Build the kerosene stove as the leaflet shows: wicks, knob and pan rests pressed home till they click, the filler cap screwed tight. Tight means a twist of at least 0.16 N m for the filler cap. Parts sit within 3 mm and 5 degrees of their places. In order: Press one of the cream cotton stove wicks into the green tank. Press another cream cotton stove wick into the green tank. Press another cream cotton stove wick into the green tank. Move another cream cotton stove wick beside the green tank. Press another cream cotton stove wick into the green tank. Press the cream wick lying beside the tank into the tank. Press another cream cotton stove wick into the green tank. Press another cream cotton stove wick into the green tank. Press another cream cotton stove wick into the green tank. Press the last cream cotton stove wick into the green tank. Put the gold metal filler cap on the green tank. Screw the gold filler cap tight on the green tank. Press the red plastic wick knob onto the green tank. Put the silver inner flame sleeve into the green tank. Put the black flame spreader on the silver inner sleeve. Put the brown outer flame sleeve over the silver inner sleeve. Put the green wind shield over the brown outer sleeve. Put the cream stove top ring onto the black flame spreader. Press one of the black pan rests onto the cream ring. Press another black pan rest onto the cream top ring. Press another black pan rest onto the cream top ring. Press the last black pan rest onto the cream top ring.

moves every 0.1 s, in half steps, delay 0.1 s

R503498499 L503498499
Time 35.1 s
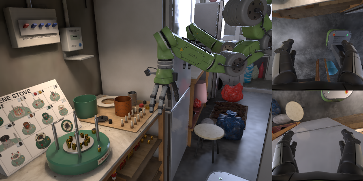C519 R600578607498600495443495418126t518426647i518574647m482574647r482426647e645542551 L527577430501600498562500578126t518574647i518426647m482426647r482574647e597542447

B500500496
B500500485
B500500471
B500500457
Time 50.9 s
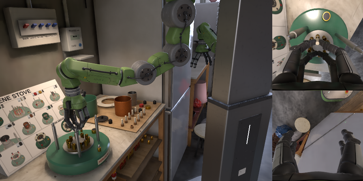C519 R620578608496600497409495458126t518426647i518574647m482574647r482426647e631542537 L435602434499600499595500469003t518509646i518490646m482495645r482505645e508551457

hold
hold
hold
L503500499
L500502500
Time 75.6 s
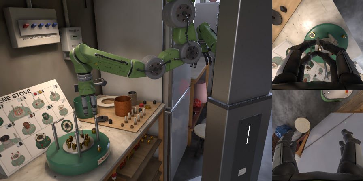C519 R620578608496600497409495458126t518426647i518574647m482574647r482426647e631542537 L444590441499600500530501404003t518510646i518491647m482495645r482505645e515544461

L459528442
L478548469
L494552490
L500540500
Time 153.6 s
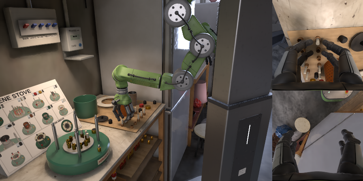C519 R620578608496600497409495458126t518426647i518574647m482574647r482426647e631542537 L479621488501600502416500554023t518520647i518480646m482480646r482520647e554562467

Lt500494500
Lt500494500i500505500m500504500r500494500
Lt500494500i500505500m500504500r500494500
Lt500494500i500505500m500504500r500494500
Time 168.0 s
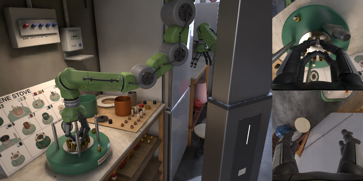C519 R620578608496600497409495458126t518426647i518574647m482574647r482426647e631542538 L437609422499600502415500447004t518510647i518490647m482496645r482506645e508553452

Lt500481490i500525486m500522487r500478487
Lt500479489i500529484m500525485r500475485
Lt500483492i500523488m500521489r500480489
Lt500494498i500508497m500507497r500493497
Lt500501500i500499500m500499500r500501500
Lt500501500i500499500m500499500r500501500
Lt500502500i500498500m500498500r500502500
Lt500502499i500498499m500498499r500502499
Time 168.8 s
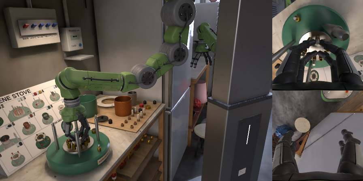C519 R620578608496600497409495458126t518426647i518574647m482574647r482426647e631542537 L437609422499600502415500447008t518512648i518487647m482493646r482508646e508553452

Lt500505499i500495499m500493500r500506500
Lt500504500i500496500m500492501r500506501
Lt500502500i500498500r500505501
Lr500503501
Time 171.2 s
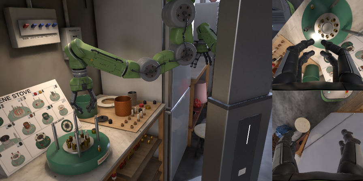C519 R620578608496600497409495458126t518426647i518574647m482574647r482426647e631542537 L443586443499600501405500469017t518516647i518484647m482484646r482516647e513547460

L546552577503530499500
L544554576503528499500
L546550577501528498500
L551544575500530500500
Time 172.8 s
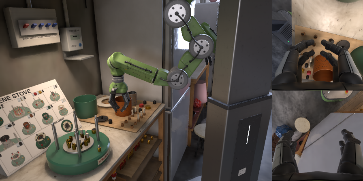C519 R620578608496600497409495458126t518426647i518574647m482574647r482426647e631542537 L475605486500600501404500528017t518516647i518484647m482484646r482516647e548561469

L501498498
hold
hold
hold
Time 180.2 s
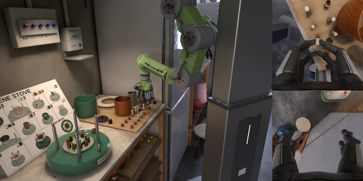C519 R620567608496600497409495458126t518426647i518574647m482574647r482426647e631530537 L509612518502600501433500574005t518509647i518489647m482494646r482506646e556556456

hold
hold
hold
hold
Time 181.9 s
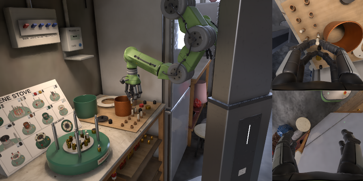C519 R620567608496600497409495458126t518426647i518574647m482574647r482426647e631530537 L490603512502600501434501575005t518509647i518489647m482494646r482506646e551553466

L459496451499502502500
L460498449499504502500
L460498449
L461496448
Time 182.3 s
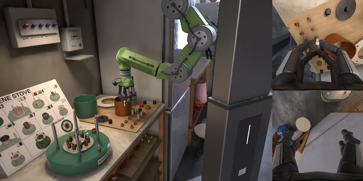C519 R620567608496600497409495458126t518426647i518574647m482574647r482426647e631530537 L481602501502600501436500577004t518509647i518489647m482494646r482506646e550552468

L461494448500502500500
L460492445500504500500
L457486438499504502500
L454480432497504501500
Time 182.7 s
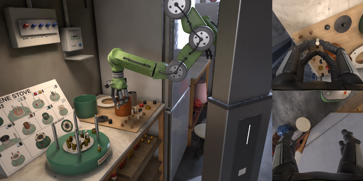C519 R620567608496600497409495458126t518426647i518574647m482574647r482426647e631530537 L473601490502600502438500578004t518509647i518489647m482494646r482506646e545551469

L450476426497504501500
L450476423499504502500
L449474420499504502500
L448470417499506502500
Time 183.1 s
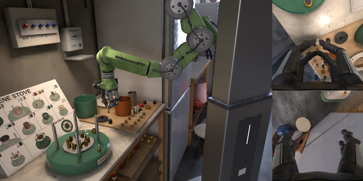C519 R620567608496600497409495458126t518426647i518574647m482574647r482426647e631530537 L463597476502600501440500580004t518509647i518489647m482494646r482506646e539549470

L448464417499506502500
L451462417497504501500
L452460419498504499500
L452458419500506500500
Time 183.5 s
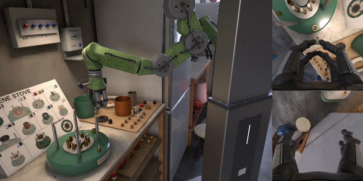C519 R620567608496600497409495458126t518426647i518574647m482574647r482426647e631530537 L452590459502600501443500582004t518509647i518489647m482494646r482506646e527544467

L458462416499506502500
L471470414
L498486411499502502500
L523504412499502502500
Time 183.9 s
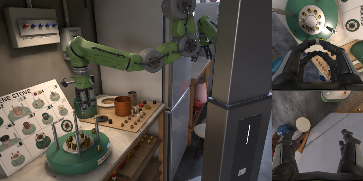C519 R620567608496600497409495458126t518426647i518574647m482574647r482426647e631530537 L442582438502600501446500584004t518509647i518489647m482494646r482506646e515537459

L528538431
L521566455
L512576479
L506570494
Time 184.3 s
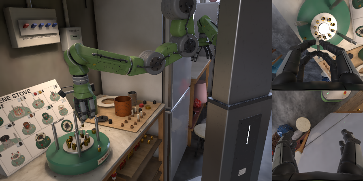C519 R620567608496600497409495458126t518426647i518574647m482574647r482426647e631530537 L447592425502600502447500585004t518509647i518489647m482494646r482506646e517542456

L502552501
L502534501
L503518499
L503504499
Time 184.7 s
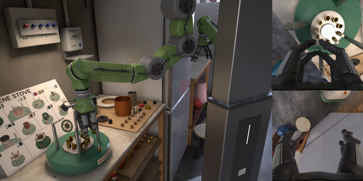C519 R620567608496600497409495458126t518426647i518574647m482574647r482426647e631530537 L447602425502600501446500584004t518509647i518489647m482494646r482506646e518545456

hold
hold
hold
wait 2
L504498500
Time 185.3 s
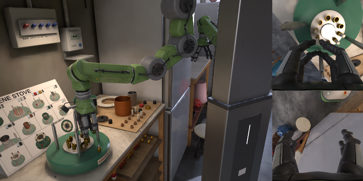C519 R620567608496600497409495458126t518426647i518574647m482574647r482426647e631530537 L447603425502600501447500585004t518509647i518489647m482494646r482506646e518545457

hold
hold
hold
L502502497
L504504498
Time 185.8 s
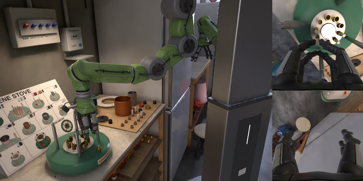C519 R620567608496600497409495458126t518426647i518574647m482574647r482426647e631530537 L447603425502600501447500585004t518509647i518489647m482494646r482506646e518545457

L503508499
L503508499
L501508498
L501508498
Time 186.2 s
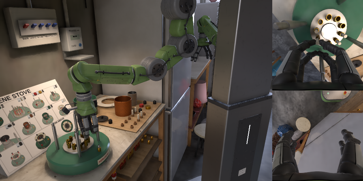C519 R620567608496600497409495458126t518426647i518574647m482574647r482426647e631530537 L447605425502600501446500584004t518509647i518489647m482494646r482506646e518546457

L503510499
L503510499
L501512498
L501510498
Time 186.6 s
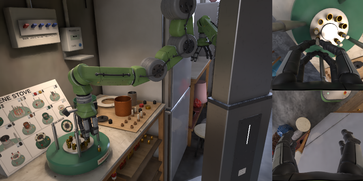C519 R620567608496600497409495458126t518426647i518574647m482574647r482426647e631530537 L447607425502600501447500585004t518509647i518489647m482494646r482506646e518547457

L503506499
hold
hold
hold
Lt500484493i500524488m500519490r500481490
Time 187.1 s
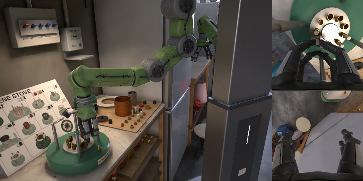C519 R620567608496600497409495458126t518426647i518574647m482574647r482426647e631530537 L447608425502600501446500584004t518509647i518489647m482494646r482506646e519547457

L501500498t500477487i500534479m500529481r500471481
L501502498t500476487i500535478m500530480r500470480
L503504499t500476486r500470480
L503504499i500535478
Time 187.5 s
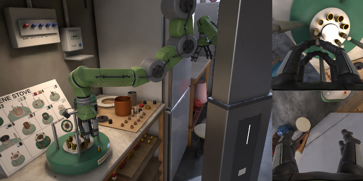C519 R620567608496600497409495458126t518426647i518574647m482574647r482426647e631530537 L447609425502600501447500585003t518509646i518490647m482495645r482505645e519548457

L503504499
L503504499
L504508498
L502510497
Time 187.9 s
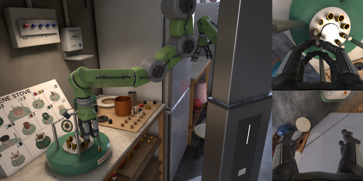C519 R620567608496600497409495458126t518426647i518574647m482574647r482426647e631530537 L447610426501600501447500585003t518509646i518490646m482495645r482505645e519548457

L502514497
L504518498
L504522498
hold
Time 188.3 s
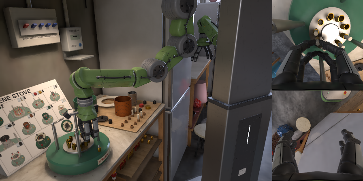C519 R621567608496600497409495458126t518426647i518574647m482574647r482426647e631530537 L447610425500600500447500585002t518509646i518490646m482495645r482505645e519548457

hold
hold
L502522497
hold
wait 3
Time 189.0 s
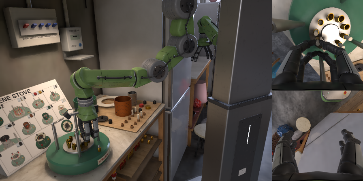C519 R621567608496600497409495458126t518426647i518574647m482574647r482426647e631530537 L447610425500600500447500584002t518509646i518490646m482495645r482505645e519548457

L504514498
L504506498
L502502497
L502498497
L502496497
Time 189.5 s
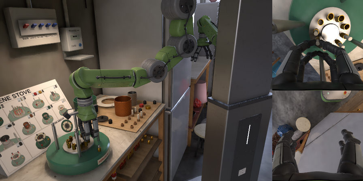C519 R620567608496600497409495458126t518426647i518574647m482574647r482426647e631530537 L447610425501600501447500585003t518509646i518490646m482495645r482505645e519548457

L502494497
hold
L502494497
hold
hold
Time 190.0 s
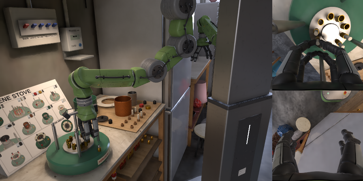C519 R620567608496600497409495458126t518426647i518574647m482574647r482426647e631530537 L447609425502600501447500585003t518509646i518490646m482495645r482505645e519548457

hold
Lt500487494i500518491m500516491r500484491
Lt500499500i500501500m500501500r500499500
Lt500501500i500499500m500499500r500501500
Lt500501500i500499500m500499500r500501500
L503496499t500501499i500498499m500499499r500501499
Lt500501499i500498500m500498500r500502500
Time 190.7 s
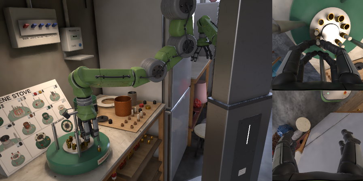C519 R620567608496600497409495458126t518426647i518574647m482574647r482426647e631530537 L447609425502600501447500585008t518513647i518489647m482493646r482507646e519547457

Lt500504499i500495500m500493500r500507500
Li500497500m500493501r500507501
Lt500502500i500498500m500494501r500506501
Li500499500
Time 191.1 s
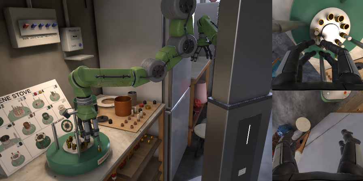C519 R620567608496600497409495458126t518426647i518574647m482574647r482426647e631530537 L447609425502600501446500584016t518517646i518485646m482487646r482513646e519547457

hold
Lr500501500
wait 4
Le496520500
hold
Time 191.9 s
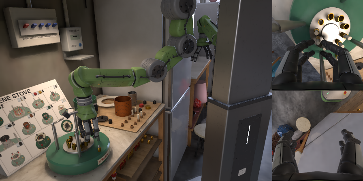C519 R620567608496600497409495458126t518426647i518574647m482574647r482426647e631530537 L447609425502600501447500584016t518516647i518484646m482485646r482516646e519548457

L503494499
L503478499
L503456499
L503432499
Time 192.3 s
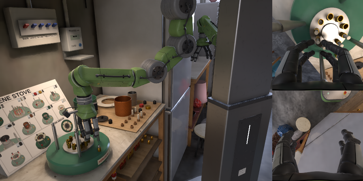C519 R620567608496600497409495458126t518426647i518574647m482574647r482426647e631530537 L447606425501600501447500584016t518516647i518484646m482485646r482516646e519547457

L500420504500502500500
L495416518501506498500
L486426536501512498500
L474448561501518498500
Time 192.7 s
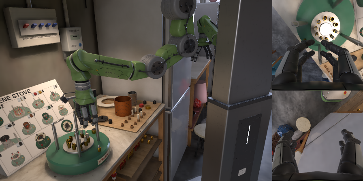C519 R620567608496600497409495458126t518426647i518574647m482574647r482426647e631530537 L446589428501600501449500586016t518516647i518484646m482485646r482516646e517541457

L474474582501524498500
L498500589500528500500
L527518587500530500500
L546526584500532500500
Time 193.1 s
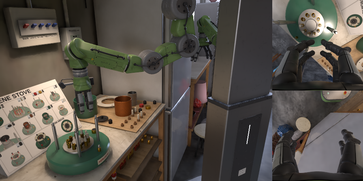C519 R620567608496600497409495458126t518426647i518574647m482574647r482426647e631530537 L444586445502600500466501594016t518516647i518484646m482485646r482516646e519541463

L552528578502532501500
L555532577503532499500
L553532576503530499500
L550528577501532498500
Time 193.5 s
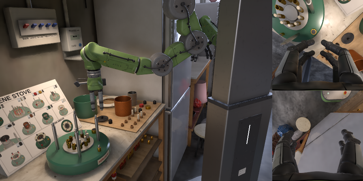C519 R620567608496600497409495458126t518426647i518574647m482574647r482426647e631530537 L454592463502600499489501599016t518516647i518484646m482485646r482516646e532545468

L550522574501534498500
L550516574503536499500
L551514573503534499500
L548514569500534500500
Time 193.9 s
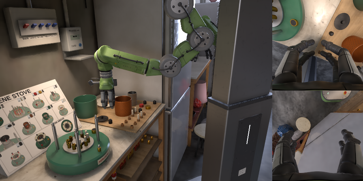C519 R620567608496600497409495458126t518426647i518574647m482574647r482426647e631530537 L465597480502600499515501599016t518516647i518484646m482485646r482516646e542547470

L545514563501532498500
L543512554503528499500
L539508548503524499500
L540506539503520499500
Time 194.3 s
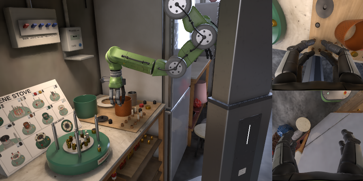C519 R620567608496600497409495458126t518426647i518574647m482574647r482426647e631530537 L474599493501600498536501593016t518516647i518484646m482485646r482516646e548548468

L540506534501520498500
L503500499501500498500
hold
R500500500
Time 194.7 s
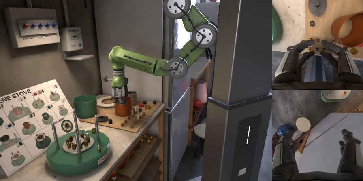C519 R620567608496600497409495458126t518426647i518574647m482574647r482426647e631530537 L476599495501600498539501592016t518516647i518484646m482485646r482516646e548547468

hold
hold
hold
hold
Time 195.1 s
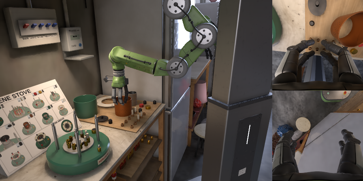C519 R620567608496600497409495458126t518426647i518574647m482574647r482426647e631530537 L476599495502600499539501592016t518516647i518484646m482485646r482516646e548548468

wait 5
L501500498
L502502497
L500504496
L501508494498502499500
L501508494
L500508493498500499500
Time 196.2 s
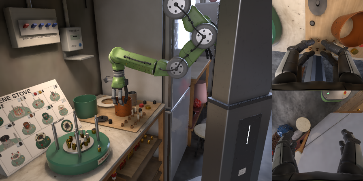C519 R620567608496600497409495458126t518426647i518574647m482574647r482426647e631530537 L476601494502600498539501592016t518516647i518484646m482485646r482516646e548548468

R501500498 L499506495498500499500
L499504495
L498502496
L497498498502500501500
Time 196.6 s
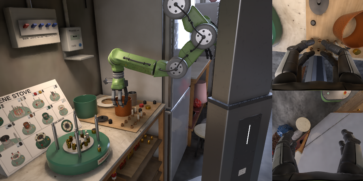C519 R620567608496600497409495458126t518426647i518574647m482574647r482426647e631530537 L475602493503600497540502592016t518516647i518484646m482485646r482516646e547548469

L497496501
L497496501502498501500
L497496501502498501500
L498496499
